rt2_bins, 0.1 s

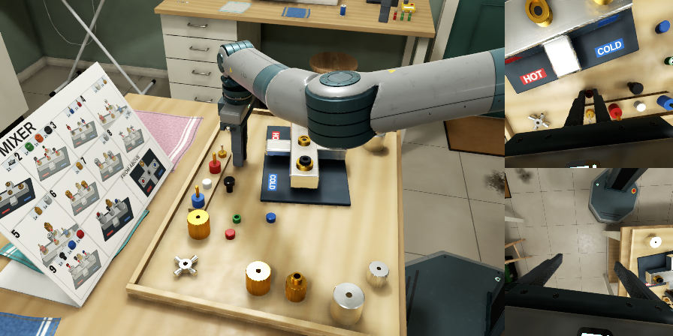R 476 -215 264, 0 0 -100, 0 100 0, 128. L 691 297 30, 0 0 -100, -16 99 0, 19. Base. Camera 300 1063 687, 33 -71 -63, -91 -42 0

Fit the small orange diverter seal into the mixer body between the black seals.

0 128 128 128 128 128 128 0 128 128 127 128 128 128 235 128 128 128
